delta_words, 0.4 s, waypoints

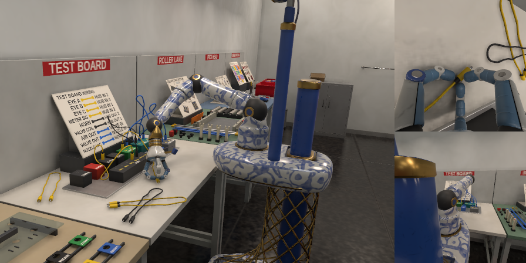R -145 590 1421, 13 85 -51, -73 -26 -63, 18, tips 0 -19 131, 14 8 129, -14 8 130. Base. Camera 597, 1 25 97, 100 -5 0

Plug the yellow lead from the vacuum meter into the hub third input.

R right 1 down 6 near 2 tipaway 0 open 4t500501502i501501503m498500503 B500500500
